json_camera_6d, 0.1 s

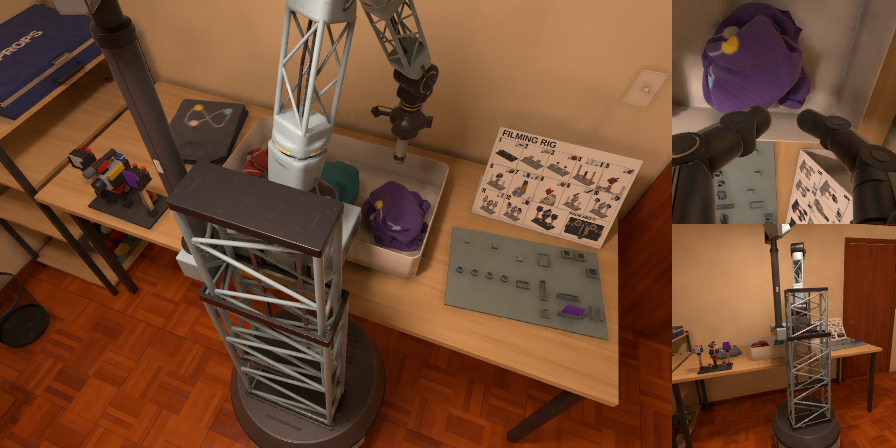R 197 -212 1291, 1 55 84, 31 -80 52, 22, tips 0 -23 175, 30 124 157, 0 22 178, -30 125 157. Base. Camera 1181, 0 -61 -79
{"arm": {"position": [0.197, -0.212, 1.291], "rotation": [-0.952, -0.250, 0.176, 0.305, -0.800, 0.517], "gripper": 0.022, "thumb": [0.000, -0.023, 0.175], "index": [0.030, 0.124, 0.157], "middle": [0.000, 0.022, 0.178], "ring": [-0.030, 0.125, 0.157]}, "base": [0.000, 0.000, 0.000]}

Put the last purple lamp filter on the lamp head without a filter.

{"arm": {"position": [0.272, -0.176, 1.268], "rotation": [-0.955, -0.236, 0.181, 0.296, -0.802, 0.519], "gripper": 0.022, "thumb": [0.000, -0.023, 0.175], "index": [0.030, 0.125, 0.157], "middle": [0.000, 0.022, 0.178], "ring": [-0.030, 0.124, 0.157]}, "base": [0.000, 0.000, 0.000]}
